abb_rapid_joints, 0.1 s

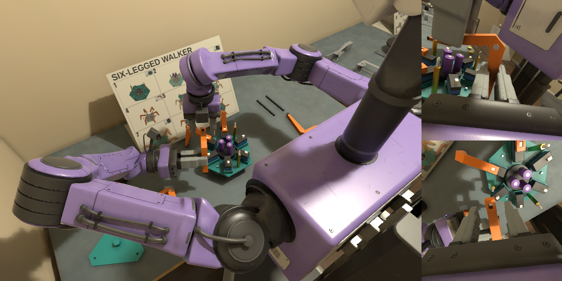R joints 88 0 106 90 -42 -134 -11, 391 106 187, -1 1 -100, -50 -86 0, 44. L joints 123 48 19 109 50 -98 83, 337 143 144, -50 -87 -1, -85 49 22, 15. Torso joints 691. Base. Camera -47 360 745, 54 -35 -77, -56 -83 -2
T_ROB_R: MoveAbsJ [88.2,-0.2,105.8,89.8,-42.1,-133.6,-10.7], vmax, fine, tool0;
T_ROB_R: g_MoveTo 44.3;
T_ROB_L: MoveAbsJ [122.9,47.6,18.6,109.2,50.1,-97.8,83.1], vmax, fine, tool0;
T_ROB_L: g_MoveTo 15.5;
Set_torso [691.3];
Set_base [0.0,0.0,0.0];

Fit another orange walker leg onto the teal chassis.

T_ROB_R: MoveAbsJ [87.7,-0.1,105.7,90.0,-42.6,-133.3,-11.0], vmax, fine, tool0;
T_ROB_L: MoveAbsJ [123.1,47.7,18.5,109.4,50.1,-97.9,83.1], vmax, fine, tool0;
T_ROB_L: g_MoveTo 8.3;
